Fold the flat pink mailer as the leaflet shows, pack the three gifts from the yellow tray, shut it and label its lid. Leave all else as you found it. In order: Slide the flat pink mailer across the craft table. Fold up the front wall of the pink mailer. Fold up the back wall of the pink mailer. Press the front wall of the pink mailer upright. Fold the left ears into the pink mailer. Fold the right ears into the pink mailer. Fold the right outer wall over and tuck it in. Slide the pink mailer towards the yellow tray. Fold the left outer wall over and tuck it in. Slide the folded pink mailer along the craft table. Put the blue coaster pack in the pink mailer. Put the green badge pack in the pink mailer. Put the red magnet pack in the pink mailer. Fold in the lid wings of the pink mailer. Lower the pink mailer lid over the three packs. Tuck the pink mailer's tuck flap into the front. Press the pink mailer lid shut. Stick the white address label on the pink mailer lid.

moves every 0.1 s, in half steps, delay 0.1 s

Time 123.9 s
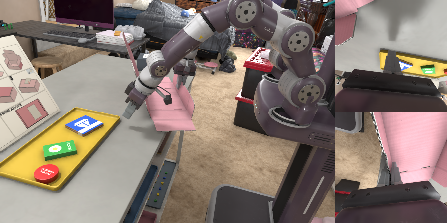C529 R523615520490598515402493482007e580512513 L474612437462590519473508404000e550516425

L533460538540514486500
L521458534537514493500
L513460528530512497500
L506466520524508500500
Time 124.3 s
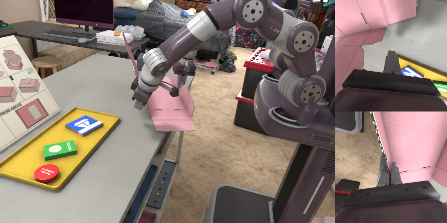C529 R523615520490598515402493482007e580512513 L482604445476585547468539414000e552514420

L503476512515506501500
hold
L502496501502500501500
hold
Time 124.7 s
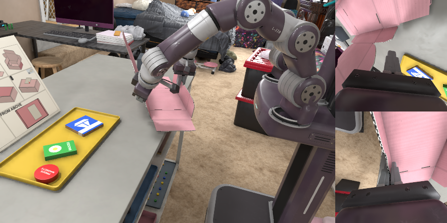C529 R523615520490598515402493482007e580512513 L483599448479579558464549421000e552514419

hold
hold
hold
L498522514502506505500
L494546526503512508500
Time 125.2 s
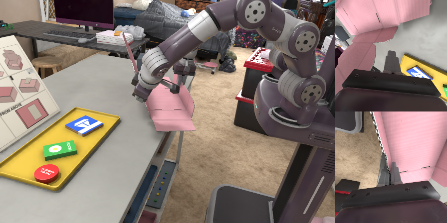C529 R523615520490598515402493482007e580512513 L482600448478578559464549421000e552514419

L493552530505514509500
L493550530505514509500
L493552530505514509500
L493550528505512509500
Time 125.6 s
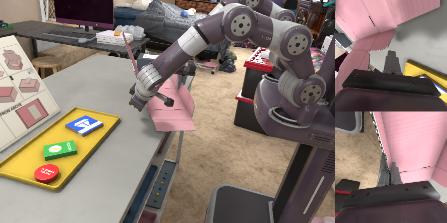C529 R523615520491598515402493482007e580512513 L481612455481575563452549427000e546523420

L507526512504508506500
L526496497501502503500
L546480497499494497500
L556476504496490494500
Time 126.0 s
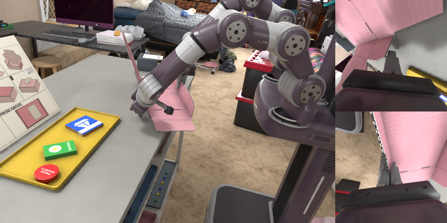C529 R523615520491598515402493482007e580512513 L483616456481573566448549430000e544527420

L554480512497488492500
L549486519498488490500
L542492522496488489500
L537498524496488489500
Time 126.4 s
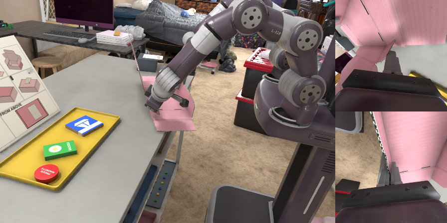C529 R523615520491598515402493482007e580512513 L494612459479576562458551424000e552518423

L531496528498486490500
L525492532498486490500
L519490535498488490500
L513492537498488490500
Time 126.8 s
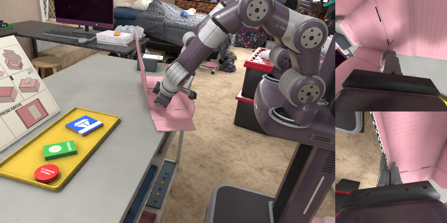C529 R523615520491598515402493482007e580512513 L500612466478578558470551420000e557514427

L508492535497486492500
L504494533497486492500
L502494532499488493500
L501496531499488493500
